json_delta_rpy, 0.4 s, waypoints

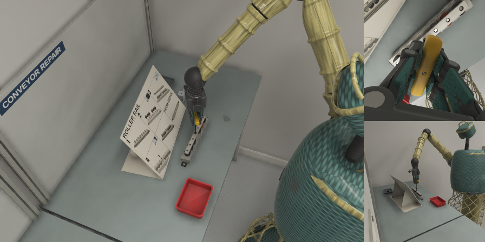R 625 -78 1029, -3 2 -100, -71 -71 1, 16. Base. Camera 141 669 2128, 37 -50 -78, -82 -58 -2

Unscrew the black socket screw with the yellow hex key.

{"arm": {"position": {"x": 0.5, "y": -0.4, "z": -0.8}, "rotation": {"roll": -0.3, "pitch": -0.2, "yaw": -30.3}, "grip": 0.00}, "base": {"forward": -0.1, "left": 0.0, "turn_left": 0.0}}
